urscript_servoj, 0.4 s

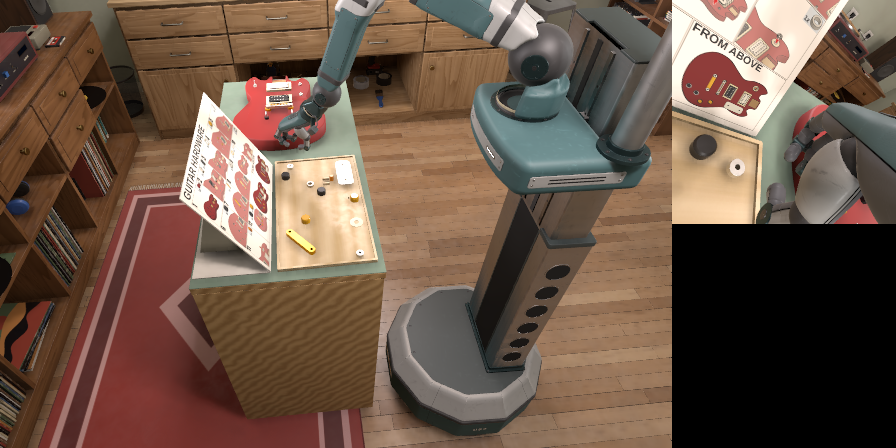R joints 31 62 98 -17 -6, 571 -295 926, -3 -6 -100, 90 -44 0, 16, tips 17 25 107, 17 69 108, 6 43 74. Torso joints 844. Base. Camera 498 804 1728, -3 -69 -72, -100 6 -2
servoj([0.5421, 1.0813, 1.7044, -0.2976, -0.1117])
rq_move(212)
set_thumb([0.017, 0.025, 0.107])
set_index([0.017, 0.069, 0.108])
set_middle([0.006, 0.043, 0.074])
set_torso([0.844])
set_base([0.000, 0.000, 0.0000])

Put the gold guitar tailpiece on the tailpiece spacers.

servoj([0.3883, 1.0592, 1.8472, -0.4265, -0.2724])
set_thumb([0.017, 0.024, 0.107])
set_base([0.000, 0.000, 0.0001])
